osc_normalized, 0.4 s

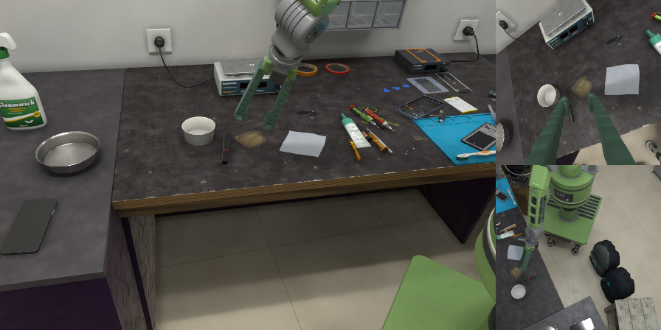R 754 -74 115, 39 -20 -90, -85 -46 -27, 50. Camera 314 648 632, 42 -66 -62, -83 -56 4

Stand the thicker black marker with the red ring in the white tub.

[0.196, 0.287, -0.078, -0.315, 0.188, 0.113, 0.29]
